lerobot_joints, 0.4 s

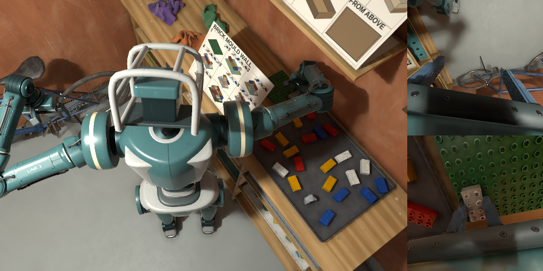R joints 78 73 -114 65 103 -56 53, 400 -589 25, 0 -1 -100, 89 45 0, 31. L joints 89 115 -62 135 110 -109 23, 201 424 334, 0 0 -100, 0 100 0, 110. Torso joints 472. Base. Camera -377 -65 1320, 42 -4 -91, -10 -100 0
{"right_j1.pos": 77.5, "right_j2.pos": 72.8, "right_j3.pos": -113.7, "right_j4.pos": 64.9, "right_j5.pos": 102.8, "right_j6.pos": -56.0, "right_j7.pos": 52.6, "right_grip.pos": 28, "left_j1.pos": 89.1, "left_j2.pos": 115.4, "left_j3.pos": -61.5, "left_j4.pos": 134.9, "left_j5.pos": 110.5, "left_j6.pos": -108.7, "left_j7.pos": 23.0, "left_grip.pos": 100, "t1.pos": 472.2, "forward.pos": 0.0, "left.pos": 0.0, "turn_left.pos": 0.0}

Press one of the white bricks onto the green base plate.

{"right_j1.pos": 77.7, "right_j2.pos": 73.5, "right_j3.pos": -113.8, "right_j4.pos": 66.1, "right_j5.pos": 102.2, "right_j6.pos": -55.9, "right_j7.pos": 53.2, "right_grip.pos": 20, "left_j1.pos": 89.1, "left_j2.pos": 115.4, "left_j3.pos": -61.5, "left_j4.pos": 134.9, "left_j5.pos": 110.5, "left_j6.pos": -108.7, "left_j7.pos": 22.9, "left_grip.pos": 100, "t1.pos": 472.3, "forward.pos": -0.4, "left.pos": -0.2, "turn_left.pos": 0.0}
